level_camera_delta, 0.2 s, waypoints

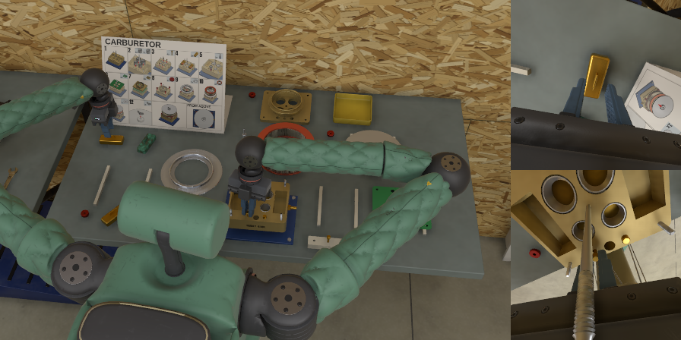R -55 1403 1049, -8 98 -19, 93 0 -37, 9. L -522 1455 1433, 0 100 0, 8 0 100, 30. Base. Camera 1512, -2 76 65, 100 2 0

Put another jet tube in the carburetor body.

R500508500500502500509 L500499500 B500500500
